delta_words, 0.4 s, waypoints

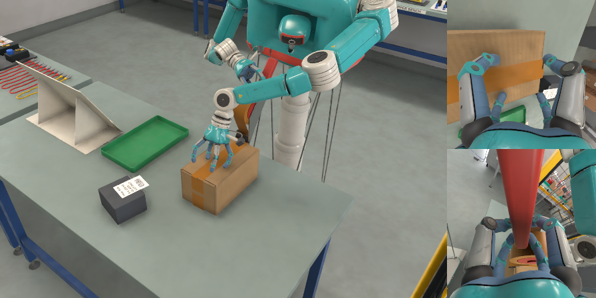R 143 658 1208, 59 30 -75, -80 10 -59, 27, tips 0 -20 122, 20 0 122, 0 21 123, -21 0 123. L -33 808 977, -25 92 -32, 16 -28 -95, 88, tips 0 52 123, 51 0 123, 0 -50 123, -51 0 123. Base. Camera 969, 1 61 79, 100 -1 0

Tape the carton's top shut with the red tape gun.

R right 13 down 10 away 17 tipnear 4 tipleft 3 close 15t499524485i465505474m496457455r542504463 L left 1 down 8 away 1 tipaway 0 open 7t500500500i501500502m500493500r500500500
